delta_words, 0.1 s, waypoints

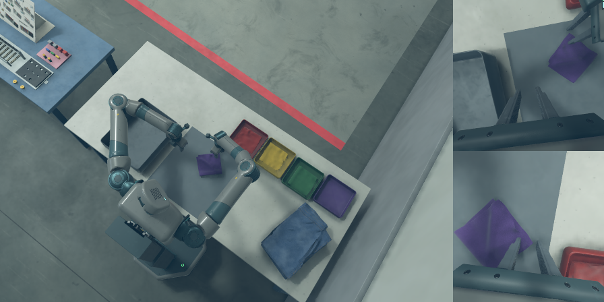R 53 2162 763, -3 100 -3, 60 4 80, 42. L -197 2029 753, 0 100 0, 80 0 -61, 40. Base. Camera 2976, 5 94 34, 100 -5 0

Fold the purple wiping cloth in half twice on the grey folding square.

R right 1 down 4 near 1 tipaway 1 tipright 1 L right 1 down 1 B500500500
